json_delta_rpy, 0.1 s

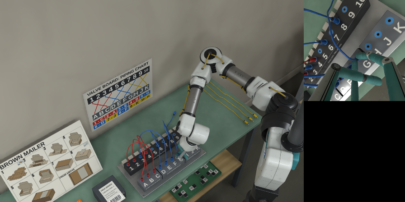R 430 -126 83, 36 -17 -92, -82 41 -40, 36, tips 0 54 154, 10 4 201, -7 5 201. Base. Camera 201 843 1565, 23 -63 -74, -94 -33 -2

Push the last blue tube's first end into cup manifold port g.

{"arm": {"position": {"x": 0.3, "y": -0.4, "z": 2.8}, "grip": 0.22}}
